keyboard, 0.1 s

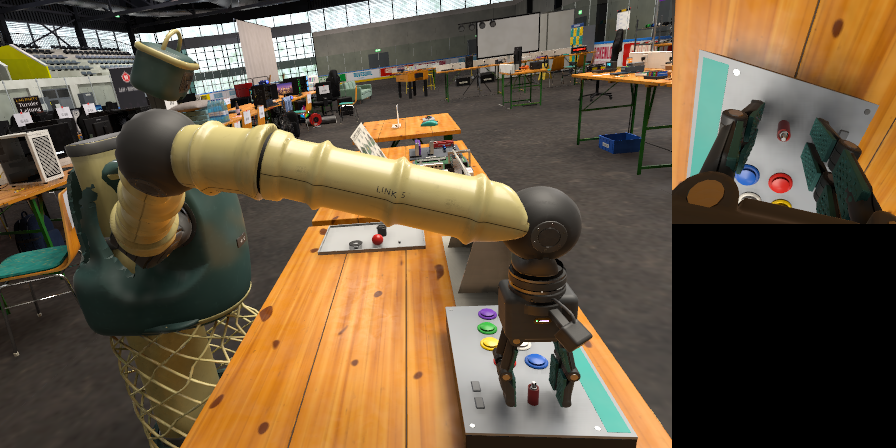R 211 427 453, 0 100 0, -99 0 16, 53. Base. Camera 515, -5 34 94, 99 13 0

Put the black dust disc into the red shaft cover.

> r10 w1
